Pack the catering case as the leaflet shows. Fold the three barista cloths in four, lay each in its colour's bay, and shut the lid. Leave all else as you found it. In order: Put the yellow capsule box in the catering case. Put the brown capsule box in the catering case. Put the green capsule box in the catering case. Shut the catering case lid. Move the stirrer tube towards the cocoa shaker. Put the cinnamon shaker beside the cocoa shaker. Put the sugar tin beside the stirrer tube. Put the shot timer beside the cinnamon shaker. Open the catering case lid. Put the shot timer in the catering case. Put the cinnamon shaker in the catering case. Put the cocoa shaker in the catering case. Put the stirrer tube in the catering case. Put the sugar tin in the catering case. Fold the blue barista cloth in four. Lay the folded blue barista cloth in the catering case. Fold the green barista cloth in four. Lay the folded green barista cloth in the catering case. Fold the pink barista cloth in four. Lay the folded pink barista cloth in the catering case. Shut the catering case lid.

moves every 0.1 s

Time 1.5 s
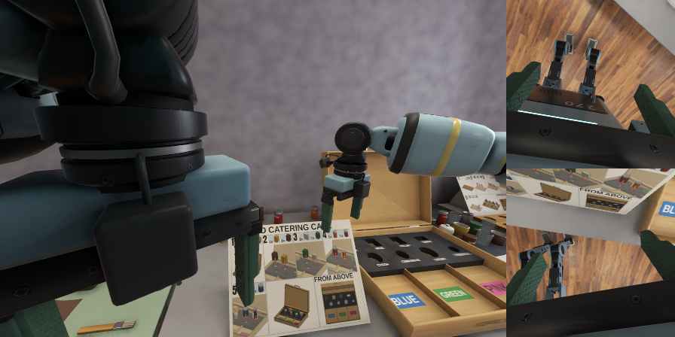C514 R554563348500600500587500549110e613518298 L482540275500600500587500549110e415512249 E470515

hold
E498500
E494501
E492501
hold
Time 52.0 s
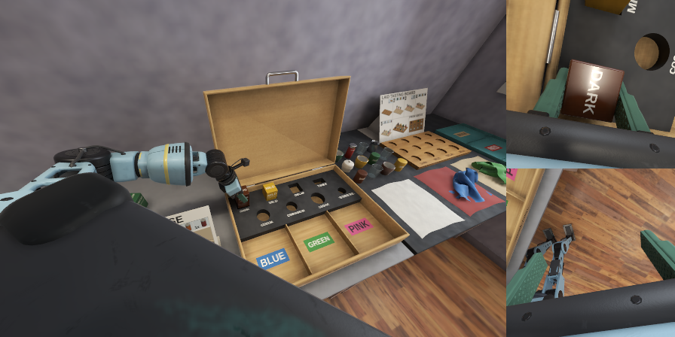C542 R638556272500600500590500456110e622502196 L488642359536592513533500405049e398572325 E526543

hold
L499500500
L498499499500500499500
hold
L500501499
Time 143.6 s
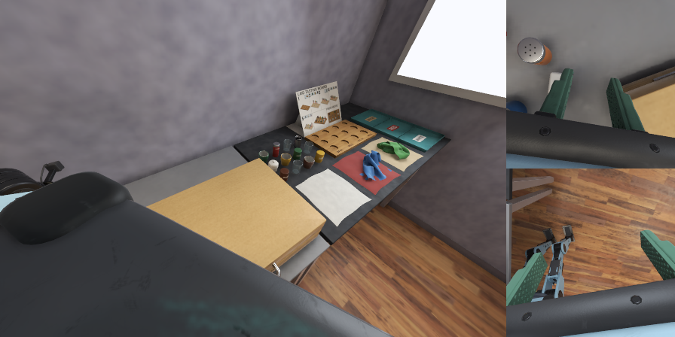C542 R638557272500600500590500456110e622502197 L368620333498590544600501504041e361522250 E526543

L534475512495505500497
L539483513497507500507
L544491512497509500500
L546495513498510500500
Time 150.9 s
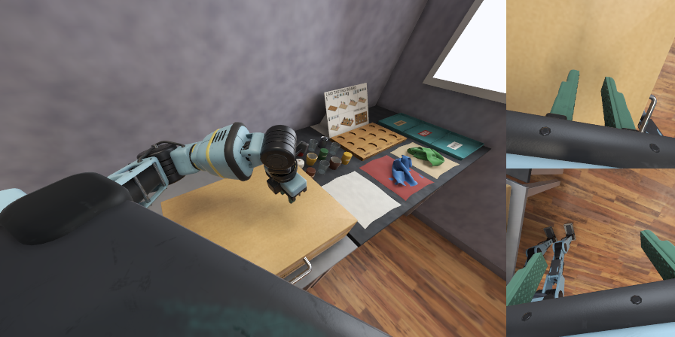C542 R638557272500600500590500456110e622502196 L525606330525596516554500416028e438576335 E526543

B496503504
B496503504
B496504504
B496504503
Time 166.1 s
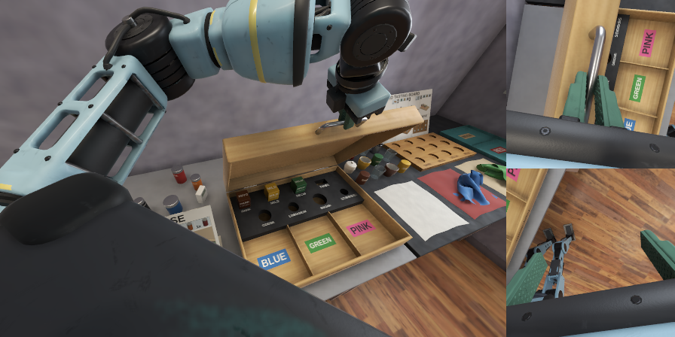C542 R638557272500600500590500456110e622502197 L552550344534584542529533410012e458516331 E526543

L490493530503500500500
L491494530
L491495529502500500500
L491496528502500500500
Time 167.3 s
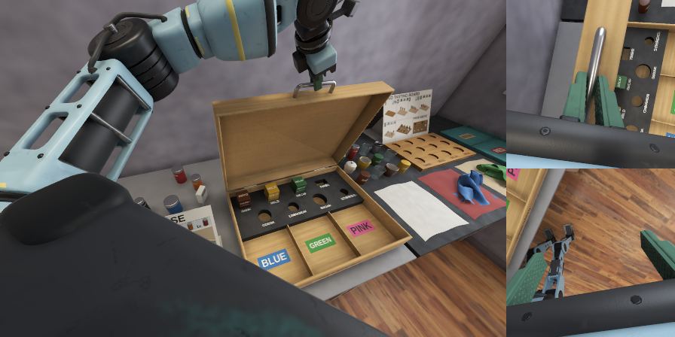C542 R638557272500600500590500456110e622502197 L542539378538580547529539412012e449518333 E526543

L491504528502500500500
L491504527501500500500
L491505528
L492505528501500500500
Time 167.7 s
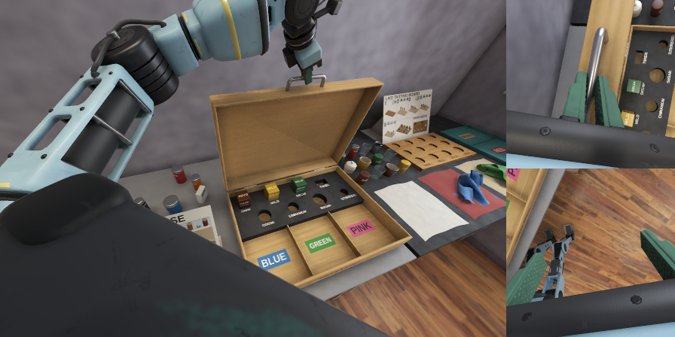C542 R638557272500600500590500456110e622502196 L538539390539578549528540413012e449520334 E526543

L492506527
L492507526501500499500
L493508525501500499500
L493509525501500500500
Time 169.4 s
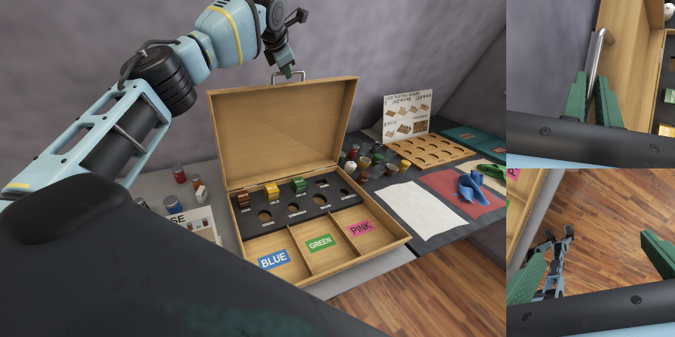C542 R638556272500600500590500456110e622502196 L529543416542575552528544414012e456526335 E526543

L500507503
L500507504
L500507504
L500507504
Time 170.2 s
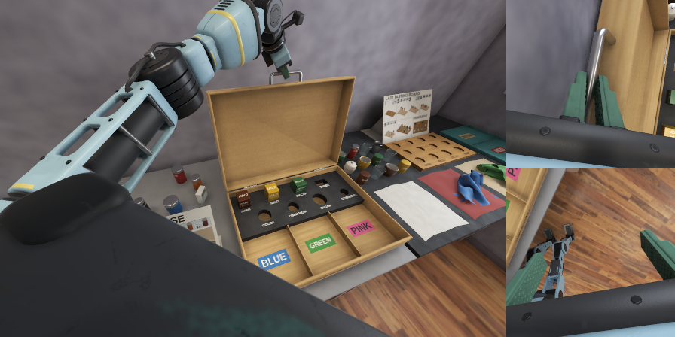C542 R638556272500600500590500456110e622502196 L528544420542574552528544414012e459527334 E526543

L500507504
L501507504
L501507504
L500499500500500500500
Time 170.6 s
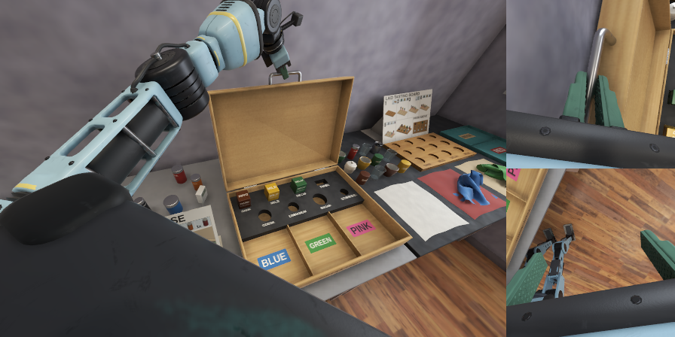C542 R638556272500600500590500456110e622502197 L527544422542575552528543414012e463527334 E526543

hold
hold
hold
hold
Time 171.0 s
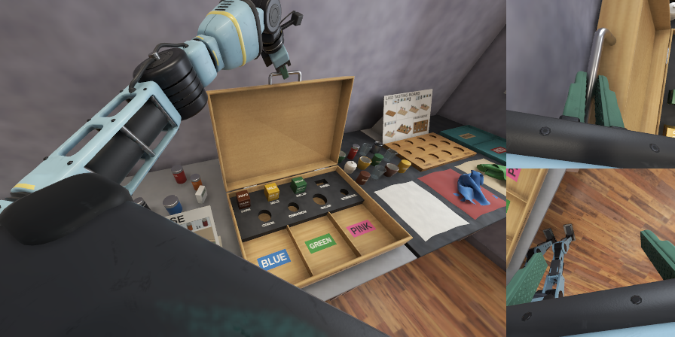C542 R638556271500600500590500456110e622502196 L527544422542575551528543414012e461527333 E526543

hold
L500500500500500500516
hold
hold
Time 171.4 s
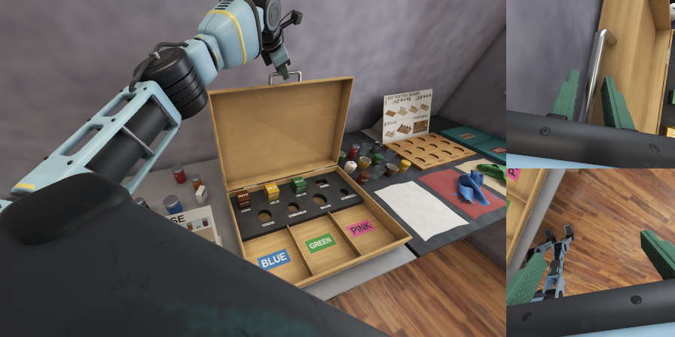C542 R638556272500600500590500456110e622502196 L527544422542574552528544414027e461526333 E526543

L501503500
hold
hold
hold
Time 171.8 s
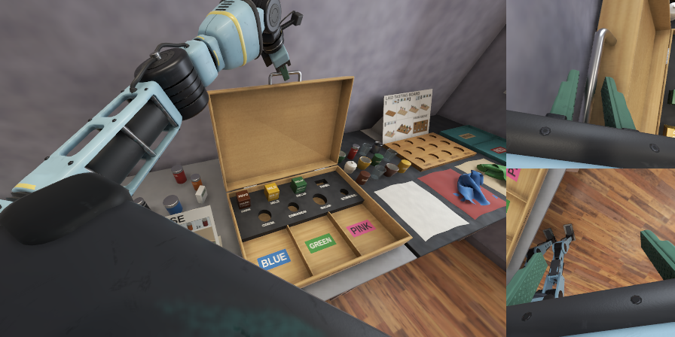C542 R638556272500600500590500456110e622502196 L527544422542575551528543414028e462527333 E526543

L491487490
L482474479500499500500
L474473474499496499500
L473482472496494499505
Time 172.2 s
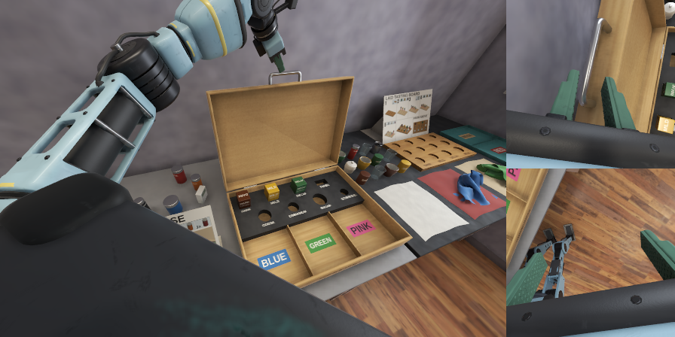C542 R638556272500600500590500456110e623502196 L519535413541575553531543415028e448524335 E526543

L472490471493490498500
L470496469492487498500e461493497
L469499468492486498500e463493495
L468498467492486498500
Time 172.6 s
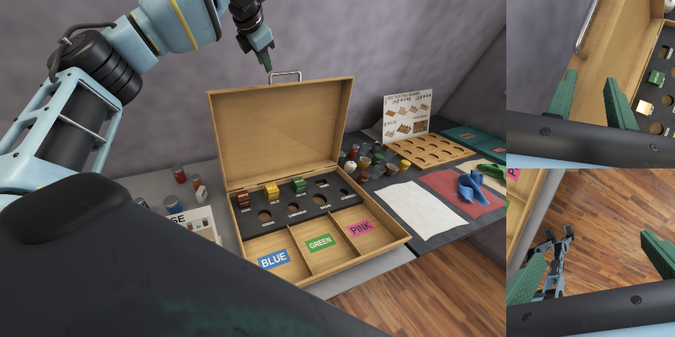C542 R638557272500600500590500456110e622502196 L506533400533579552548533419033e430521334 E526543

L468499467491486498500
L468500468491486498500
L467500469491486498500
L465502470491486499505
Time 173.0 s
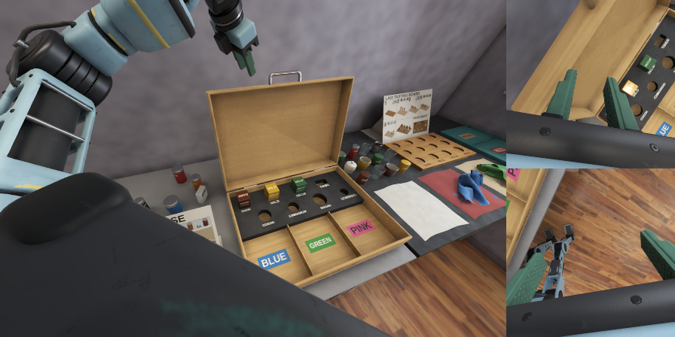C542 R638557272500600500590500456110e622502196 L492533386526584548566521428033e417521332 E526543

L464507472492488499500e469502490
L465513475494491498503e466506488
L463520479494492498500
L461522482495493498500
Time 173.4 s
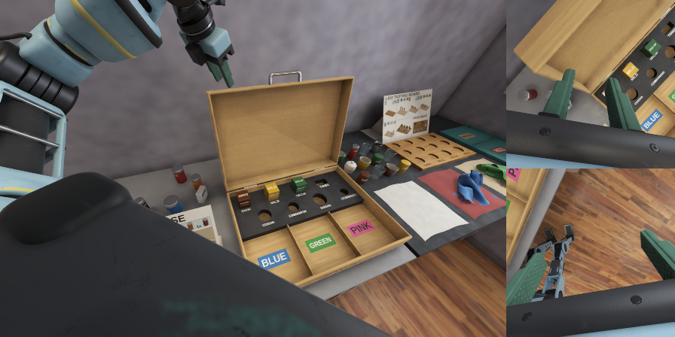C542 R638556272500600500590500456110e622502196 L478537377522587545575514435037e402525327 E526543

L461527482495493499500
L462525481495493499504
L462523482495493498500
L461524482495493498500
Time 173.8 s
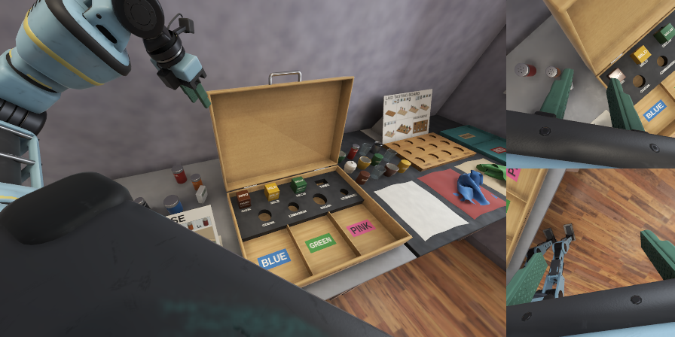C542 R638557272500600500590500456110e622502197 L459550368520589540582507444041e387533319 E526543

L461525481495493499500
L462525481495494499503
L464527482496494499500
L466528485496493498500
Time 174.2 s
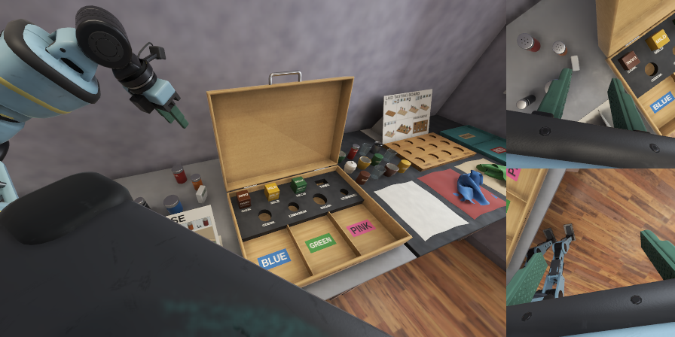C542 R638557272500600500590500456110e622502196 L445560361518591537587503451044e374541306 E526543

L473533489496492499500
L481539493497492500503
L489544498498491500500
L494547501498491500500
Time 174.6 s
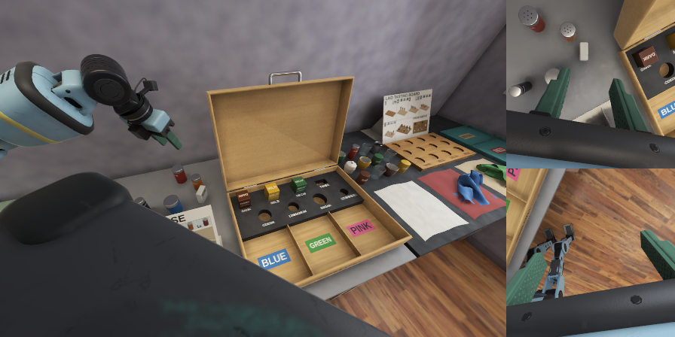C542 R638557272500600500590500456110e622502197 L436577358515593535593500462047e367547296 E526543

L496549502498491501500
L496548502499491501500
L497548502499491501500
L497546502499491500503
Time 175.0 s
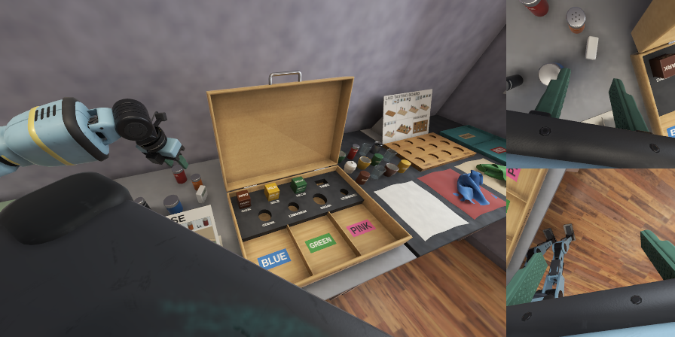C542 R638557272500600500590500456110e622502197 L434601359508594534597500477047e366548296 E526543

L499546505499493500500
L501546508499495500500
L505547511
L508546514500499500500
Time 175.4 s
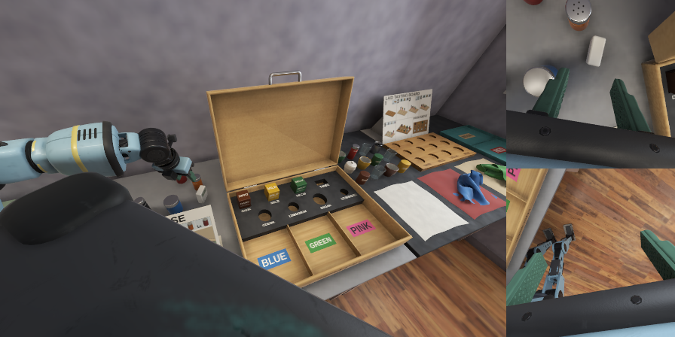C542 R638557272500600500590500456110e622502197 L435621363506594533599500483050e369550301 E526543

L509545514e517505524
L509542513
L506526509
hold
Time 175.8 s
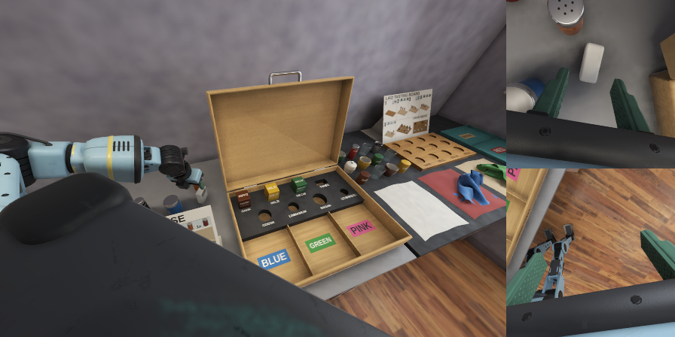C543 R638557272500600500590500456110e622502196 L438636367505594533599500484050e376553310 E526543

L500500500
hold
L500501501500500500503
L500510503
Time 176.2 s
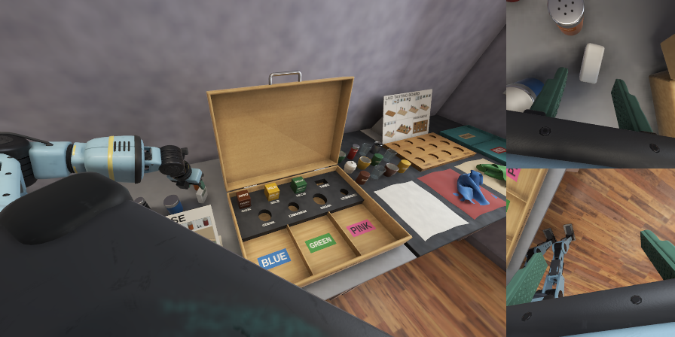C542 R638557272500600500590500456110e622502197 L438637368506594534599500484053e376553310 E526543

L501520505501501500494
L502525507
L502526509
L502526510
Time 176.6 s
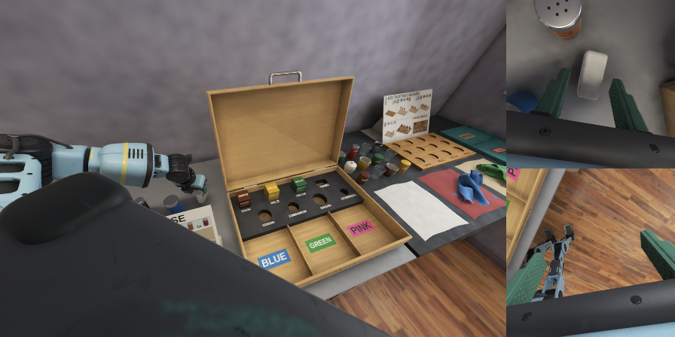C542 R638557272500600500590500456110e622502197 L439648371506594534599500483047e380556314 E526543

L501525509
L500516505
hold
hold
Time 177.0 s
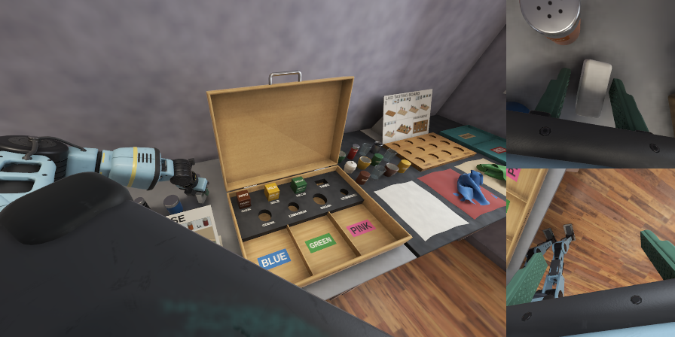C542 R638557272500600500590500456110e622502196 L439653373506594534599500483047e384559317 E526543

hold
L500500500500500500460
L500500500500500500460
L500500500500500500460
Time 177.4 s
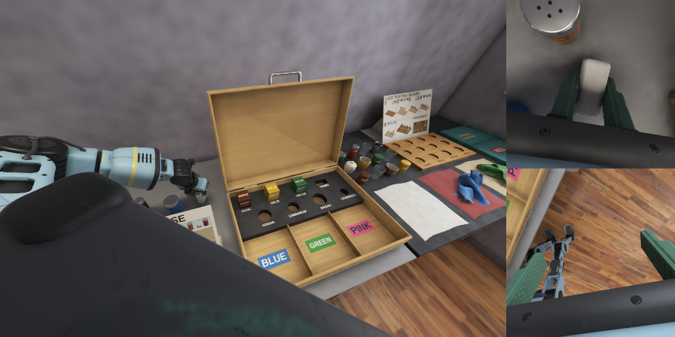C542 R638557272500600500590500456110e622502196 L439653373506594534599500483026e384559317 E526543

hold
hold
hold
L500480497
L499460493
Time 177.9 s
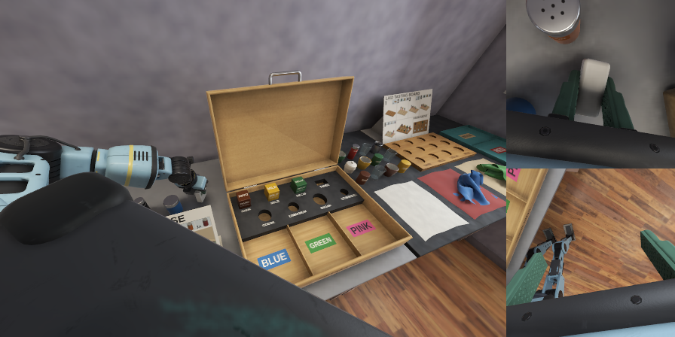C543 R638557272500600500590500456110e622502196 L439647372506594535599500483025e382558315 E526543

L500454490500503500500
L504459487499506500500
L507464486499510500500
L508468484500514500500
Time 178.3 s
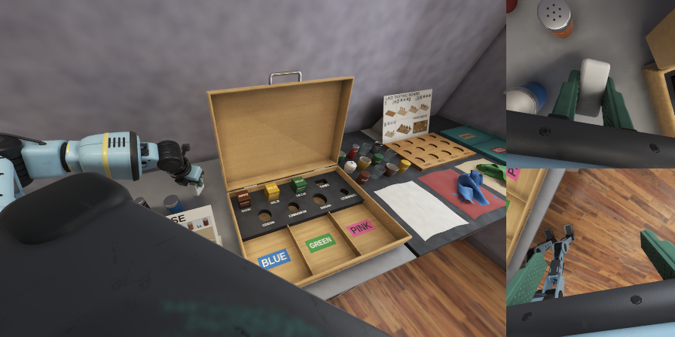C542 R638557272500600500590500456110e622502197 L440632367509594533597500474025e375553309 E526543

L508470483500516500500
L509470483500517500500
L514473485499517500500
L521478487499517500500
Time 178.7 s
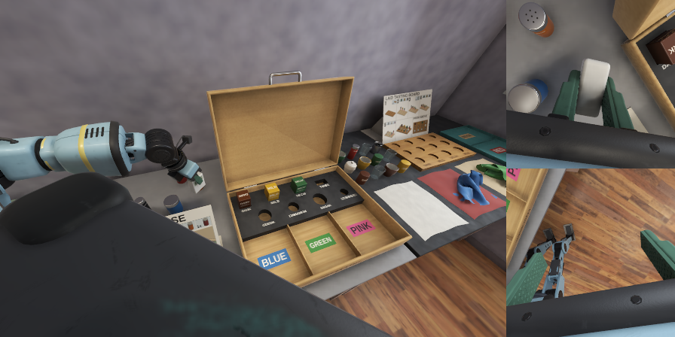C542 R638557272500600500590500456110e623502197 L445619360517594530587500451025e371551304 E526543

L530485491500516500500
L537490495500516500500e516495522
L541493497500517500500
L542493498500517500500
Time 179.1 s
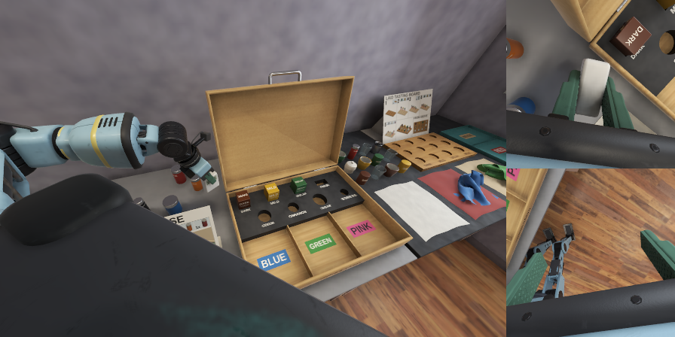C542 R638557271500600500590500456110e622502196 L460613356524594525572500430025e377548311 E526543

L543493498500516500500
L542495499500516500500
L543496500500516499500
L543497501500515499500
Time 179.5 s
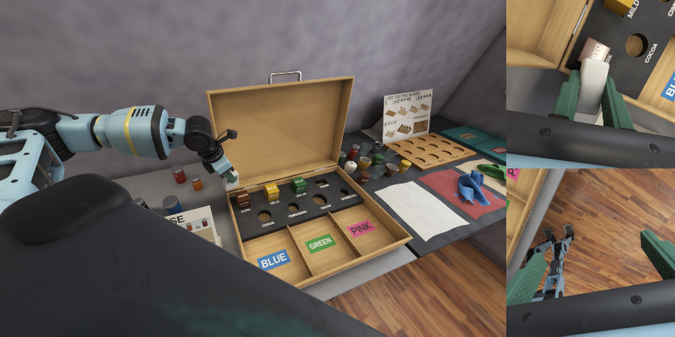C542 R638556271500600500590500456110e622502196 L478611355529594518552500415025e390547323 E526543

L544500505500511500500e537496524
L545504509500507500500e542497523
L546506513500505500500e544500521
L546507515500503500500
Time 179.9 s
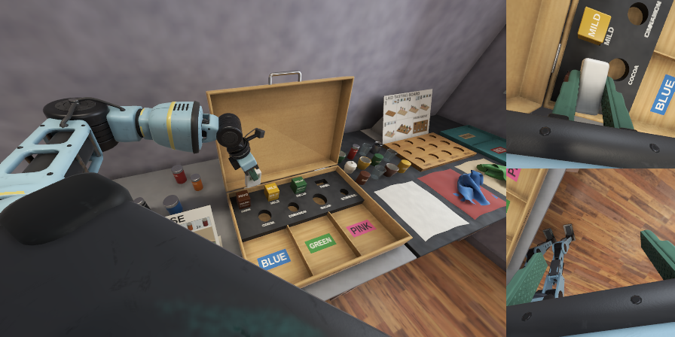C542 R638556272500600500590500456110e622502196 L501613360531594513540500408025e408546333 E526543

L546508516500503500500
L546506516501503499500
L546506515501503499500
L546507515501503500500
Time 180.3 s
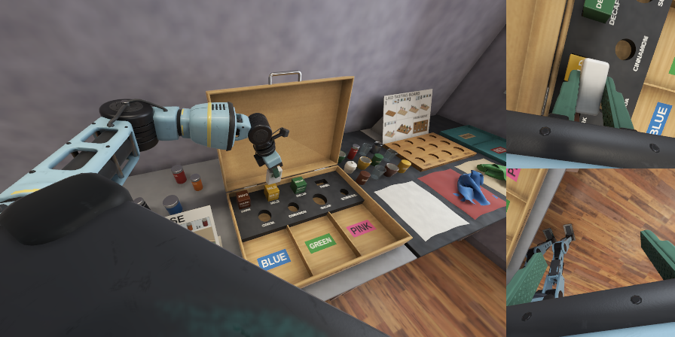C542 R638556271500600500590500456110e622502196 L522616367532594512535500406025e429549339 E526543

L546507516500503500500e551506503
L543506515500502500500e547505499
L527503510501501499500
hold
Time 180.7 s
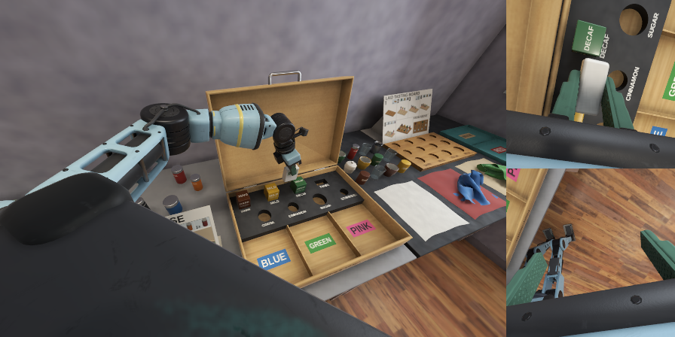C542 R638557272500600500590500456110e622502196 L536618372532594511533500405025e447552339 E526543

hold
L498499500500500500500
hold
B504496500
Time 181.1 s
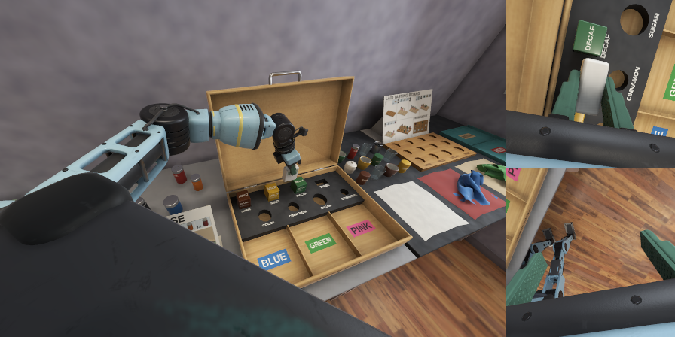C542 R638556272500600500590500456110e622502196 L536618372532594511533500405025e447552339 E526543

B511489499
B518482499
B524476498
B529471498
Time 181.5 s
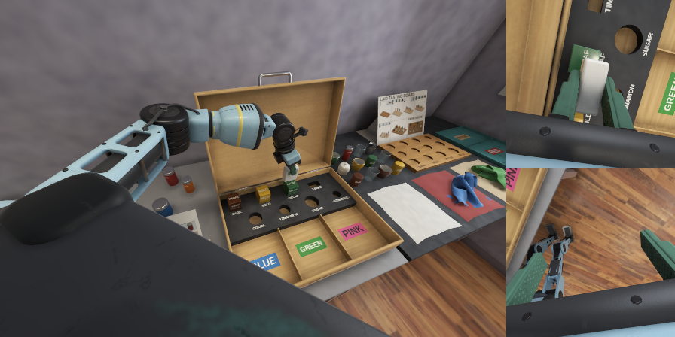C542 R638556272500600500590500456110e620502196 L536618372533594511533500405025e445552338 E526543

B531468498
B532468498
B531469497
B528472497
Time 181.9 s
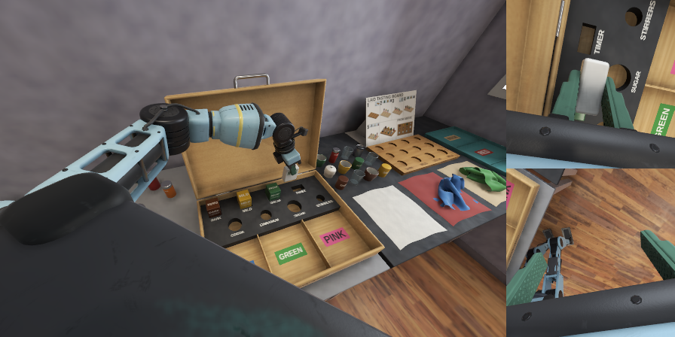C543 R638557272500600500590500456110e620502195 L536618372532594511533500405025e445552338 E526543

B523476498
B518482499
L498499499 B511489499
hold
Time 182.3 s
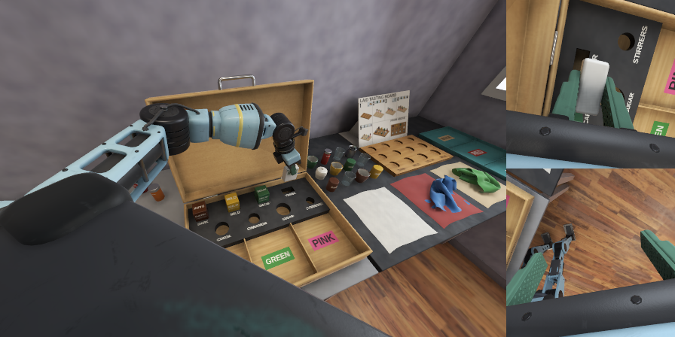C543 R638557272500600500590500456110e621502196 L536618372532594511533500406025e446552338 E526543

hold
hold
hold
hold
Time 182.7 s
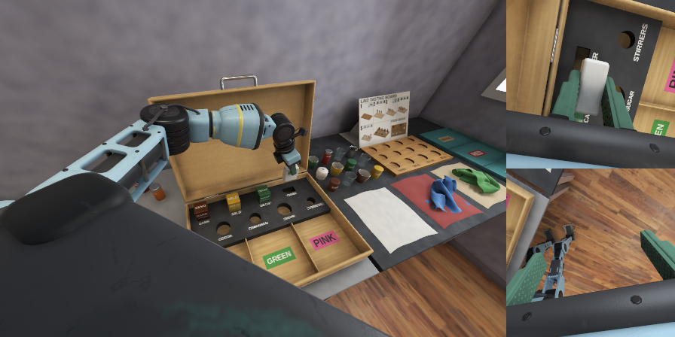C542 R638556272500600500590500456110e622502196 L536618372533594511533500405025e448552339 E526543

hold
hold
hold
L502510503
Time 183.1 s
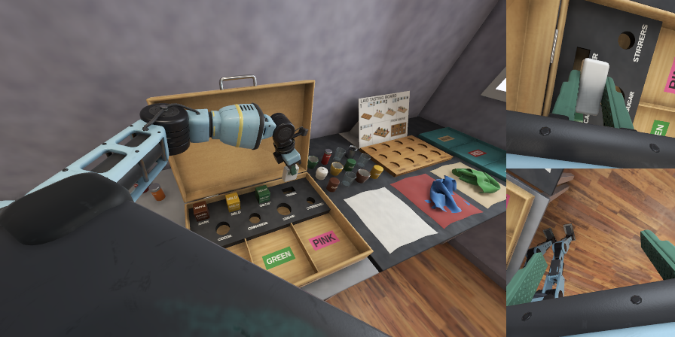C542 R638556272500600500590500456110e622502196 L536618372532594511533500405025e448552339 E526543

L506520506
L507525507
L506523508
L505524506
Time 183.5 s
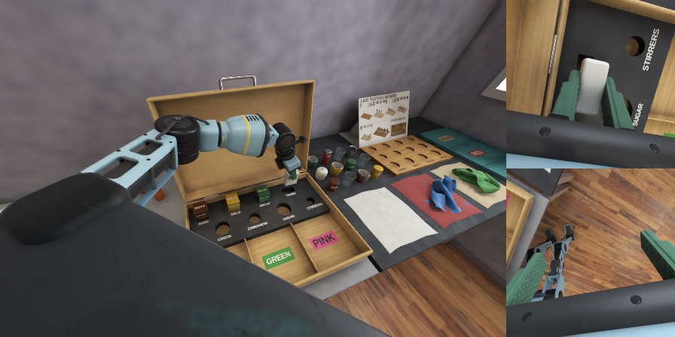C542 R638556272500600500590500456110e622502196 L539629375532594511533500405025e452558338 E526543

L503525504
L502525503
L501523502
L500514500
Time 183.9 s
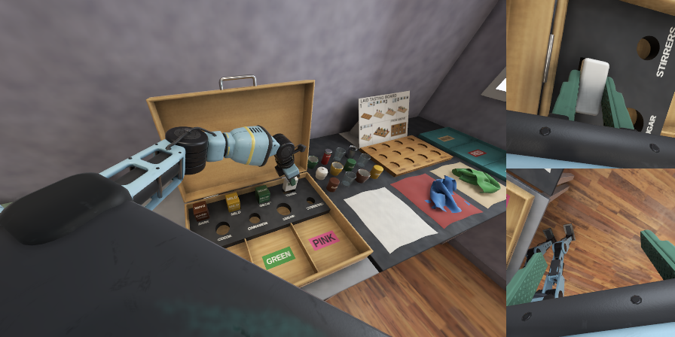C542 R638556272500600500590500456110e622502196 L540639376532594511533500405025e456565336 E526543

hold
hold
L500500500
hold
